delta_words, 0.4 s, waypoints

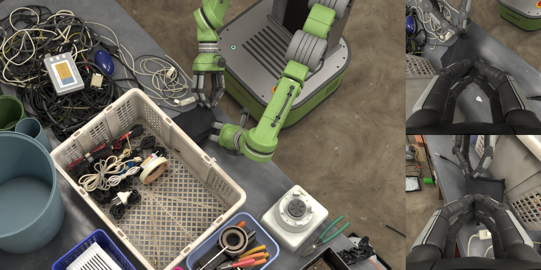R 36 1751 890, 0 52 -85, -87 -42 -26, 0, tips 18 -5 147, 18 5 148, -18 7 149, -18 -7 149. L 65 1751 790, -40 78 48, 86 50 -8, 0, tips 18 8 148, 18 -7 148, -18 -5 148, -18 5 148. Camera 1795, 1 91 41, 100 -1 0

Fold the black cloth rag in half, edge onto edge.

R right 0t500516491i500474486m500473486r500527485 L right 5 away 3 tipaway 0 open 1t500479489i500528484m500529483r500471483
